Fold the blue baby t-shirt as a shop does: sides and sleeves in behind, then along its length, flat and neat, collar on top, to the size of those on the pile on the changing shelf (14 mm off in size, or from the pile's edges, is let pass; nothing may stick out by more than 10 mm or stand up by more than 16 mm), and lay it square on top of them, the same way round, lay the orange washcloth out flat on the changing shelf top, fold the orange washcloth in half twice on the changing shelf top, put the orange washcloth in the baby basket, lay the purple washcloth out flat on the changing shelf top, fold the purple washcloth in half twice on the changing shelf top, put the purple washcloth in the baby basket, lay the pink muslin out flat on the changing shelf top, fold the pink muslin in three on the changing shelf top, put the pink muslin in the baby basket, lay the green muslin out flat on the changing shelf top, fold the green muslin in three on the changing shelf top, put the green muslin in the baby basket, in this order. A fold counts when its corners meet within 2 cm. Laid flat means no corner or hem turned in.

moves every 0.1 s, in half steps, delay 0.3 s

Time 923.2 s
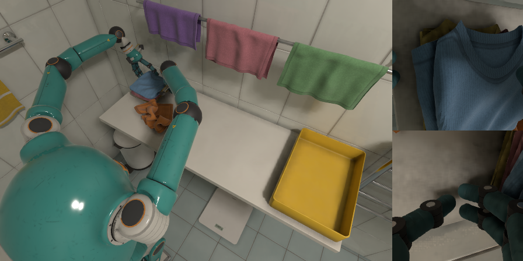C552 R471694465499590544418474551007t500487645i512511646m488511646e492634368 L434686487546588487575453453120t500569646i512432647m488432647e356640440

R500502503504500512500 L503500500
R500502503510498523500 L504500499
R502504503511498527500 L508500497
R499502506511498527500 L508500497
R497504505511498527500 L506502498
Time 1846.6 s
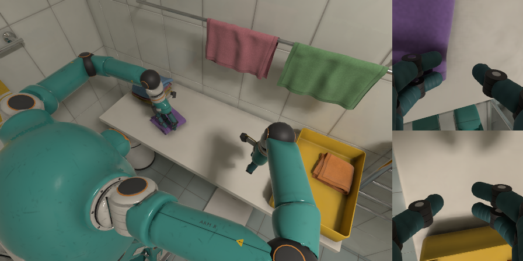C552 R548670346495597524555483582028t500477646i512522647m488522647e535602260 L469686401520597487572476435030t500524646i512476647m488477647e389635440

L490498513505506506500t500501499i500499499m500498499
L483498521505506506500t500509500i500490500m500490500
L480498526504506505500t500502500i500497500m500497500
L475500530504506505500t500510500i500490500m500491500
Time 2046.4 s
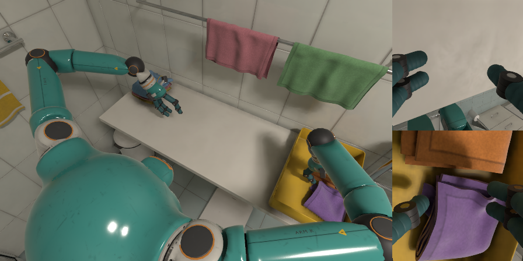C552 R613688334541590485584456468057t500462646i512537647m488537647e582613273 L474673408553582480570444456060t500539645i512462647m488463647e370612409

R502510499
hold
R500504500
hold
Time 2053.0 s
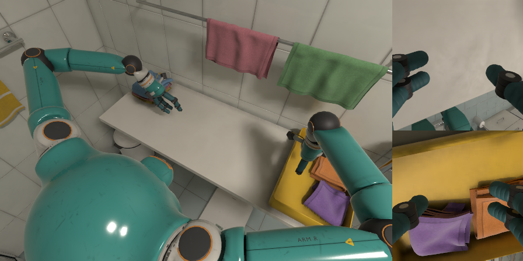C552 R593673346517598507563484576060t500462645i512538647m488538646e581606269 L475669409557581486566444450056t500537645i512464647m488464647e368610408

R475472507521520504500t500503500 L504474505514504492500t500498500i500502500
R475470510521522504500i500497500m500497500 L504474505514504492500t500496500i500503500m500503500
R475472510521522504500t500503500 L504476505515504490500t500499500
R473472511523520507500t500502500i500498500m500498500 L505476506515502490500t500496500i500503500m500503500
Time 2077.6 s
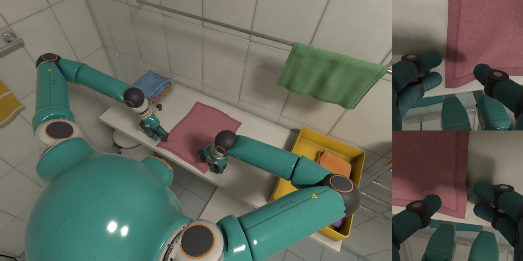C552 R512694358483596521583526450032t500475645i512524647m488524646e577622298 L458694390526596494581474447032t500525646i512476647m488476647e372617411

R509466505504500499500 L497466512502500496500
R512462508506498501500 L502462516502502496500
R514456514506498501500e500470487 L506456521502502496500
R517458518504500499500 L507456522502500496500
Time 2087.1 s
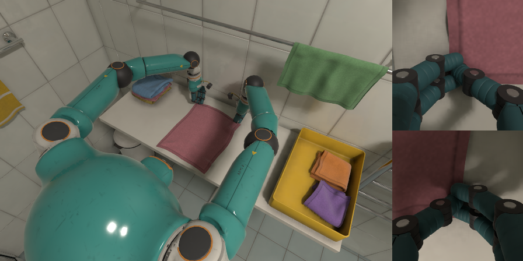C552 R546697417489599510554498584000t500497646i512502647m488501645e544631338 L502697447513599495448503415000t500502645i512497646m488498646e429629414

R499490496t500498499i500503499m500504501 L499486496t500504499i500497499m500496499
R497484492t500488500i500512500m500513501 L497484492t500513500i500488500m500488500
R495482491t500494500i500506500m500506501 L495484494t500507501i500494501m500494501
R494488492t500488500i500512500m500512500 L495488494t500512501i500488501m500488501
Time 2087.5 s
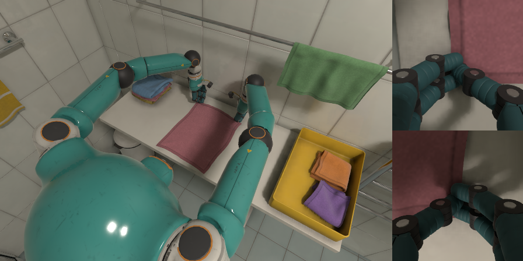C552 R547697418489599510554498584000t500496645i512502647m488503646e542630339 L502696448513599495448503415000t500503645i512496646m488497646e429628414

R494490492t500495500i500505500m500505500 L494492492t500506500i500494500m500494500
R495492491t500490500i500510500m500510500 L495492491t500509500i500491500m500491500
R497492492 L495492494
hold
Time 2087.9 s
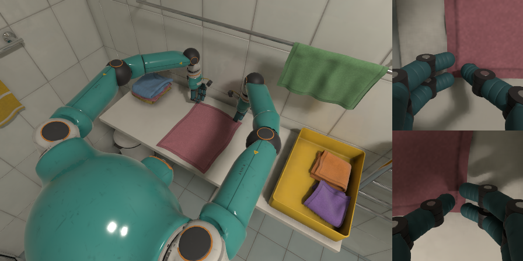C552 R546694416489599510554497584010t500485645i512513647m488513646e546628336 L501693446513599495448503415012t500515645i512486647m488486646e427627415

hold
hold
hold
hold
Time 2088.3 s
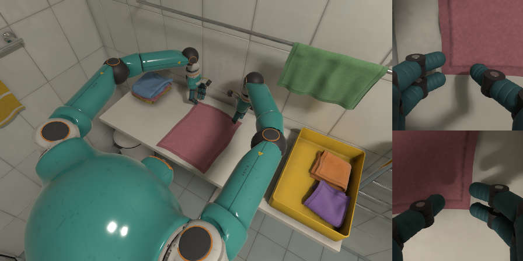C552 R546692415490599510555497584025t500478645i512520647m488520647e548627335 L501692445513599495448503415025t500522645i512480647m488480647e426626415

R500508500499498496500i500499500 L506510501502500503500
R498516501497498490500t500501500m500499500 L511516501508500507500t500499500i500501500m500501500
R498518501497500487500t500504499i500497499m500497499 L513518500511500507500
R498514501498500488500t500501500i500499500m500499500 L510514503511500507500
R497512500i500501500 L504514499
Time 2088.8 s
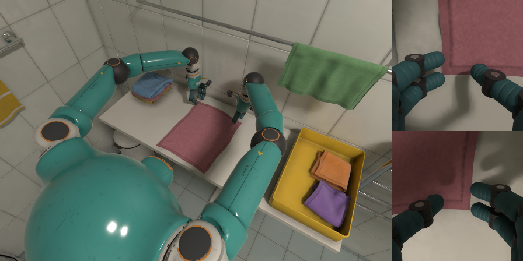C552 R546693415490599510554497584026t500478645i512521647m488521647e548627335 L501693446512599496448503415026t500522645i512479647m488479647e426626415

R499512498499500498500i500501500 L500512500
R502510499 L500510500
R500508500 L500508500
hold
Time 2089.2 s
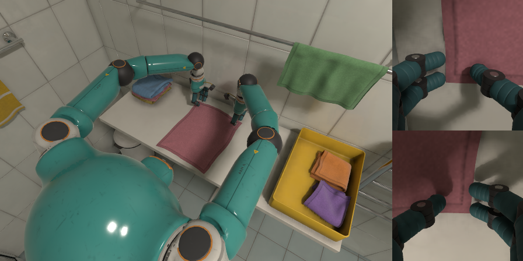C552 R545696415498600508553494584024t500479645i512520646m488520647e545628337 L503696446508600502447506415024t500521645i512480647m488480647e430627414

R500506500 L500504500
hold
R501506502
hold
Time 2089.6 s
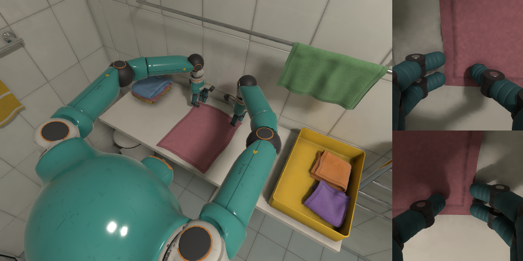C552 R545697415498600508553495584024t500479645i512520646m488520647e545629337 L503697446508600502447506415024t500521645i512480647m488480647e430628414

Rt500499501
Li500501500
Rt500503499i500498499m500497499 Lt500497499i500504499m500503499
R500506500t500502500i500497500m500497500 L500502500t500493498i500506498m500506498
R499506498t500502500i500499500m500498500 L500502500t500489496i500509497m500508497
Rt500505499i500496499m500496499 L500502500t500492497i500506498m500506498
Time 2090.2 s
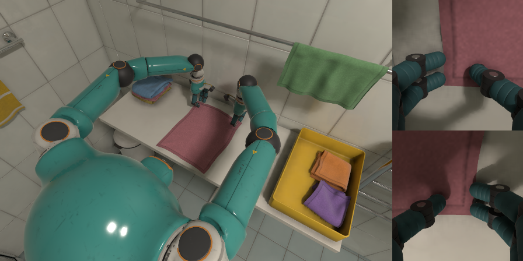C552 R545697415498600508553495584023t500480645i512519646m488520646e545629337 L503697446508600502447506415022t500520645i512481647m488481646e430628414

R500504500t500510496i500492497m500492497 L499500498t500492497i500507498m500506498
R500504497t500511496i500491497m500491497 Lt500497500i500503500m500503500
Rm500493498 L499498498t500506504i500497503m500497503
R499500498t500502500i500498500m500498500 Lt500507504i500496503m500495503
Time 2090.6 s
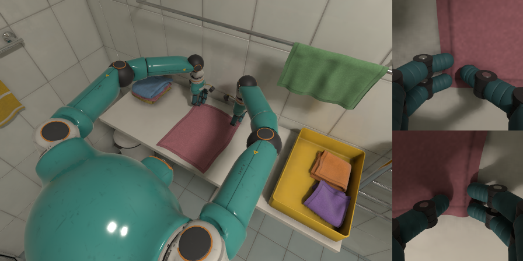C552 R545698415498600508553495584011t500486643i512515645m488514645e546629337 L502698445508600502447506415004t500509641i512489644m488489644e430628414

Rt500494505i500504503m500503503 L498500497t500500501i500501500m500500501
R498500497t500493504m500504503 Lt500500501i500500501m500501500
Rt500501500i500499500m500499500 L498502497t500497499i500503499m500503499
Rt500508497i500492498m500493498 Lt500493497i500507498m500506498
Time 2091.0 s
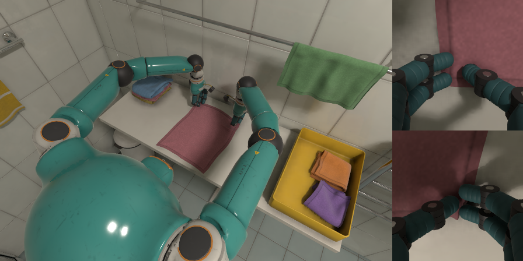C552 R545698414498600508553494584000t500492641i512510644m488509644e546629336 L502698445508600502448506415009t500513644i512488646m488486646e429628414

R500502497t500509496i500492497m500492497 Lt500490496i500509496m500509497
R498500497i500494498m500494498 L499500498i500507497
Rt500505499i500496499m500495499 Lt500495498i500505498
Rm500495498 Lt500503504i500499503m500499503
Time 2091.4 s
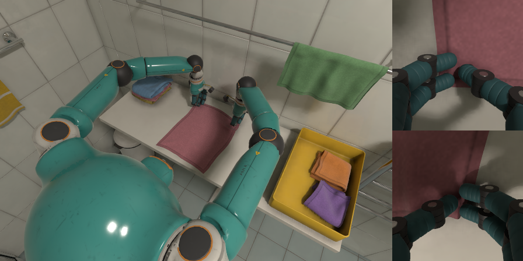C552 R545698414498600508553494584000t500495642i512507644m488507644e547629336 L502698444508600502447506415000t500506642i512494644m488493644e429628414

Ri500497499m500494498
Rt500505498i500496499m500493498 Lt500501503i500501502m500500502
Rt500505498 Lt500497501i500504500m500504500
Ri500496499 Lt500496500i500505500
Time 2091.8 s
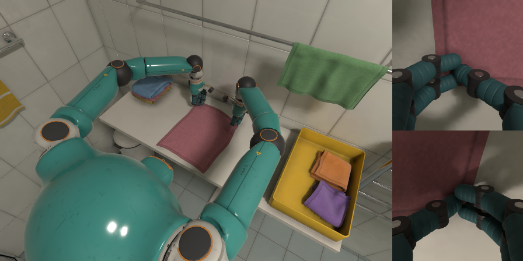C552 R544698414498600508553494584000t500496642i512505644m488507645e547628335 L502698444508600502448506415000t500506644i512494646m488493646e428627414

Rt500506497m500493497 Lt500495500i500505500m500505500
Ri500496499m500492497 Lt500498499i500502499m500501499
Lt500493497i500507497m500506498
Lt500488494i500511495m500510496
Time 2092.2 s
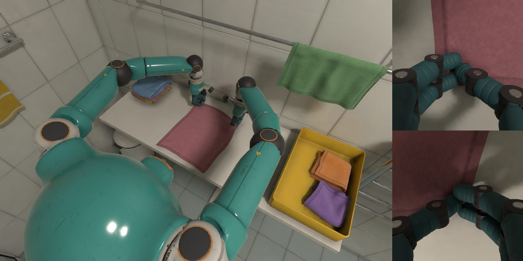C552 R544698413498600508553494584000t500496642i512504644m488507645e547628335 L502697444508600502447506415000t500505646i512496648m488496647e428627414

Lt500486493i500512494m500511495
Rt500507497 L500498500
L500494500
L501490502
Ri500496498 L501492502500500503500t500489494i500509495m500508496
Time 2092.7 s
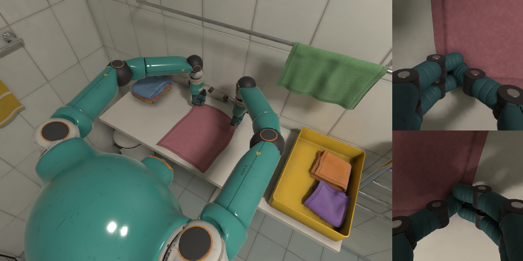C552 R544698414498600508553494584000t500496642i512503644m488507645e547628335 L502698444508600502447506415000t500503645i512498647m488498646e428627414

Lt500497497i500502498m500501498
L502500499501500504500t500505500i500495500m500495500
L502500499499500506500t500514501i500487500m500487501
L503500500499500506500t500508501i500493500m500492501
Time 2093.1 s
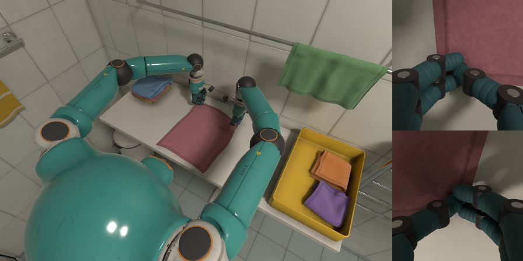C552 R544698414498600508553494584000t500496643i512503644m488507646e547628335 L502696444507600502447505415000t500503645i512497647m488498646e429627414

L501502502499500506500t500513500i500487500m500487500
L501502502501502504500m500491500
L500504500
L500506500
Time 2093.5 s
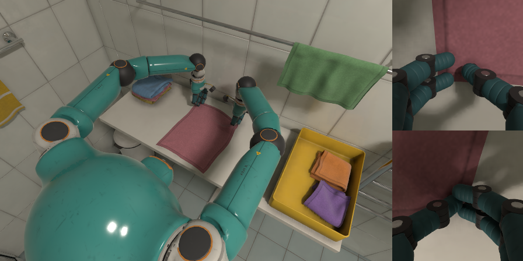C552 R544698414498600508553494584000t500496643i512503644m488507646e547628335 L502696444503600502447503415008t500513646i512488646m488488647e431627414

L500506500
L500506500
L500506500
L500506500
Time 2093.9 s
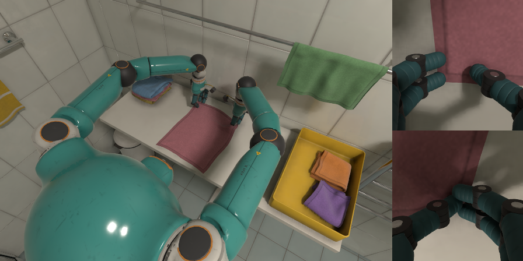C552 R544698414498600508553494584000t500496643i512503644m488507646e547628335 L502697444502600502447503416024t500521645i512480646m488480647e433627413

Lt500500501
hold
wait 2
Lt500499500i500501500m500501500
Lt500495498i500504499m500504499
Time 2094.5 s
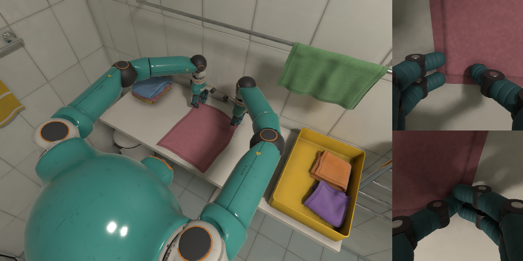C552 R544698413498600508553494584000t500496643i512503644m488507646e547628335 L502697444502600502447503416023t500520645i512480646m488480647e433627413

L500504500t500499500i500500501m500501500
Lt500496499i500502499m500503499
Lt500493498i500506498m500506498
L500502500t500489496i500509497m500509497
Lt500490497i500508498m500508498
Li500506499m500506499
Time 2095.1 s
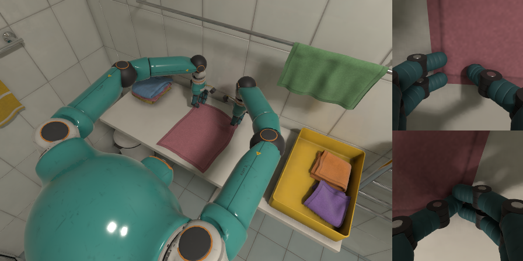C552 R544698414498600508553494584000t500496643i512503644m488507646e547628335 L502698444502600502447503416017t500517644i512482646m488483646e433627413

L500500500i500503500m500503500
Lt500508504i500495503m500495503
L499500498i500495503
Lt500505503i500498502m500497502
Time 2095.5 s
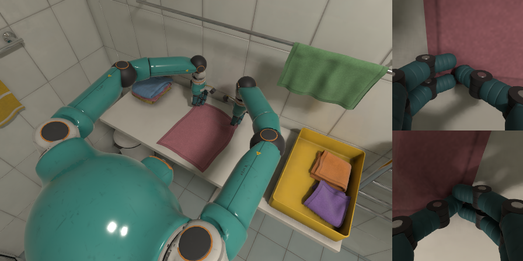C552 R544698414498600508553494584000t500496643i512503644m488507646e547628335 L502698444502600502447503416000t500506641i512492644m488492644e433627413

Lt500499500i500501500m500501500
Lt500494498i500505498m500506498
Lt500489496i500509497m500509497
Lm500508497
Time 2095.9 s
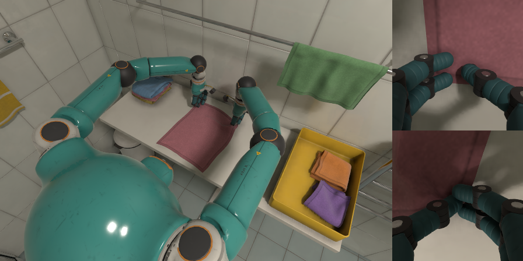C552 R544698414498600508553494584000t500496643i512503644m488507646e547628335 L502698444502600502447503416007t500512644i512488646m488488646e432627413

Lt500494497i500506498m500506498
L499500498t500506503i500496502m500496502
Lt500502502i500499501m500499501
Lt500502503i500501502m500500502
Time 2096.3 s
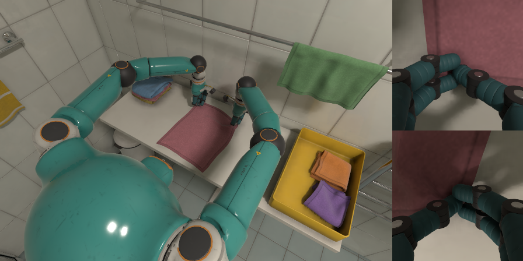C552 R544698414498600508553494584000t500496643i512503644m488507646e547628335 L502698444502600502447503416000t500504642i512495644m488495644e432627413

Lt500499502
Lt500498501i500503501m500503501
Lt500496500i500504500m500504500
Lt500495500i500505500m500505500
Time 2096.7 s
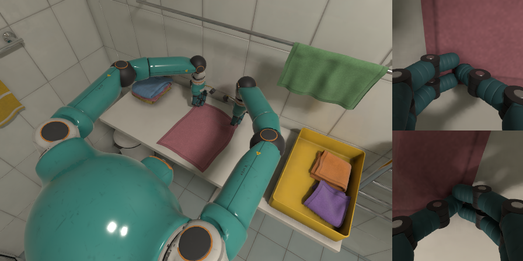C552 R544698414498600508553494584000t500496643i512503644m488507646e547628335 L501698443502600502447503416000t500507645i512494646m488494646e432627413

Lt500498499i500502499m500502499
Lt500493496i500506497m500506497
Lt500488494i500510496m500510496
L500502500t500486493i500511495m500510495
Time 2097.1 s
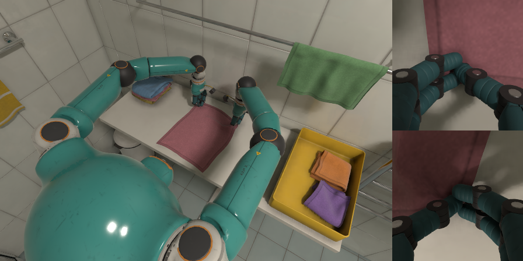C552 R544698414498600508553494584000t500496643i512503644m488507646e547628335 L501698443502600502447503416000t500505646i512497647m488497647e432627413

Lm500509496
hold
hold
hold
L500498500
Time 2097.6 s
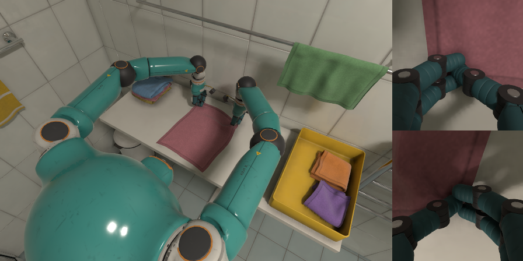C552 R544698414498600508553494584000t500496643i512503644m488507646e547628335 L501698443502600502447503416000t500502644i512499646m488499646e432627413

L500494500
L501490502
L501490502t500489495i500509496
L501492502t500495497i500503498m500504498
L502492503t500500499i500499499m500499499
L504494505t500513500i500487500m500487500
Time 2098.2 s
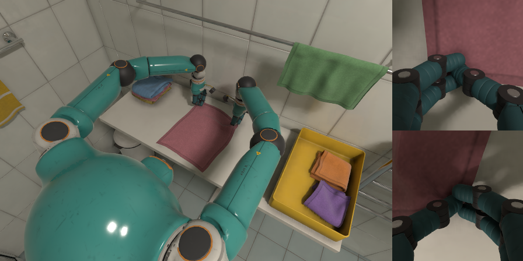C552 R544698414498600508553494584000t500496643i512503644m488507646e547628335 L501696443502600502447503416000t500502644i512499646m488499646e432626413

L502494503t500506501i500495501m500495501
L502494503t500512501i500488501m500489501
L502494506t500516501i500484501m500485501
L502498503t500517500i500483500m500483500
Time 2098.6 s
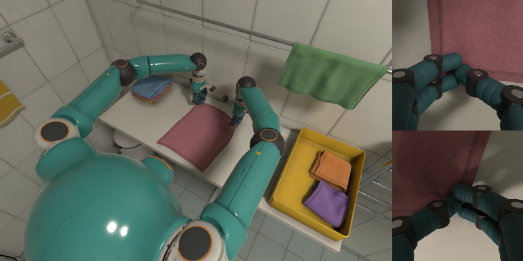C552 R544698414498600508553494584000t500496643i512503644m488507646e547628335 L502695444502600502446503416001t500510645i512492646m488491646e432626413

hold
Lt500505500
hold
Lt500501500i500498500
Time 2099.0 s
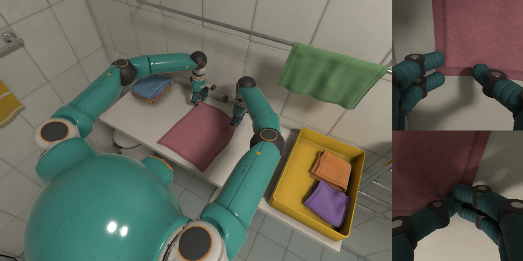C552 R544698414498600508553494584000t500496643i512503644m488507646e547628335 L502694445502600502447503416034t500526645i512476647m488476647e433626413

L499504498498500501500i500499500m500499500
L498508494t500501500i500499500m500499500
L498510494
L498508494
L499508498
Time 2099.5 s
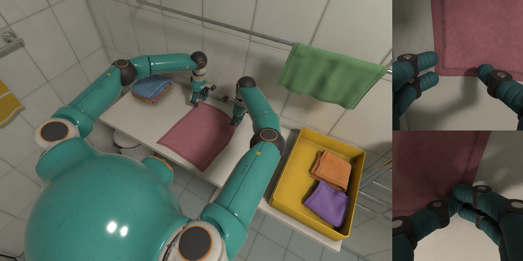C552 R544698414498600508553494584000t500496643i512503644m488507646e547628335 L502694444501600502447502416039t500528645i512473647m488473647e433626413

L500508500
L500506500
L500506500
L500508500
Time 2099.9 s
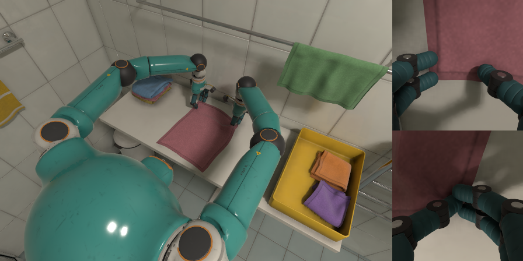C552 R544698414498600508553494584000t500496643i512503644m488507646e547628335 L502696443501600502447502415039t500529645i512472647m488472647e433626413

L500508500
hold
hold
hold
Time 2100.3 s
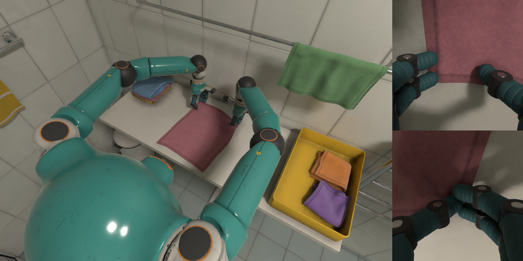C552 R544698414498600508553494584000t500496643i512503644m488507646e547628335 L502697443501600502447502416039t500529645i512472647m488472647e433627413

Li500501500m500501500
L499502498t500495499i500505499m500504499
Lt500490498i500508498m500508498
L499502498t500487496i500511497m500510497
Lt500489497i500509498m500509498
L499500498t500492498i500507499m500507499
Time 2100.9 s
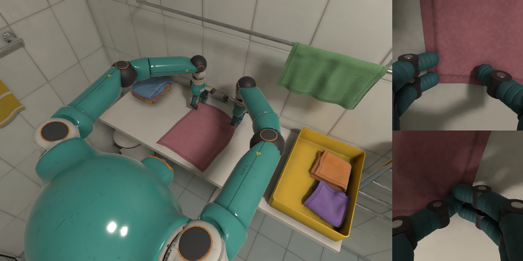C552 R544698414498600508553494584000t500496643i512503644m488507646e547628335 L501698443501600502447502415031t500524644i512476646m488476646e432627413

Lt500495499i500505499m500506499
L499500498t500505504i500498503m500497503
L499500498t500506503i500496502m500496502
L499500498t500500501i500500501m500500501
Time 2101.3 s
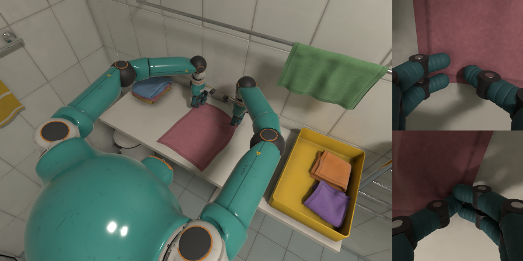C552 R544698414498600508553494584000t500496643i512503644m488507646e547628335 L501698443501600502446502416009t500512641i512486644m488486644e432627413

L499500498t500502501i500499500m500499500
L499500498t500497499i500503499m500503499
L500500497t500493498i500507498m500506498
L499500496t500490496i500509497m500508497
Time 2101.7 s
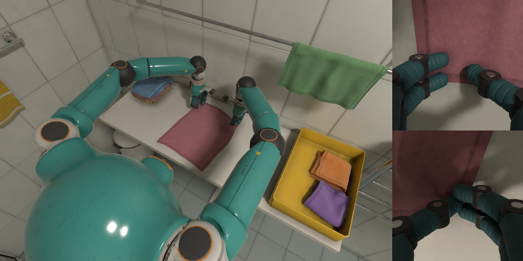C552 R544698414498600508553494584000t500496643i512503644m488507646e547628335 L501698442501600502447502416015t500516644i512484646m488484646e431627414

Lt500492497i500507498m500507498
L499502498t500502503i500500502m500499502
L499502498i500498503m500498503
L499500498t500503504i500499503m500499503
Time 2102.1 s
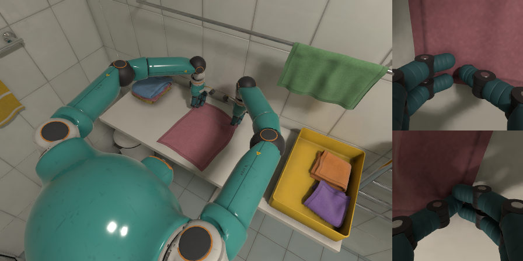C552 R544698414498600508553494584000t500496643i512503644m488507646e547628335 L501698442501600502447502415001t500508641i512491644m488490643e431627414

Lt500498501i500503501m500502501
Lt500497501i500505500m500504500
Lt500496500i500505500m500505500
Lt500496500i500505500m500505500
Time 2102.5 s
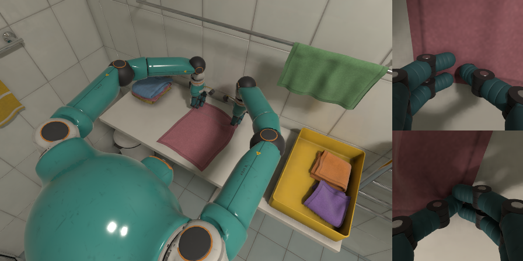C552 R544698414498600508553494584000t500496643i512503644m488507646e547628335 L500698441501600502447502415004t500510645i512490647m488489646e430627414

Lt500496500i500505500m500505500
Lt500496500i500505500m500505500
Lt500495500m500505500
Lt500496498i500504498m500503498
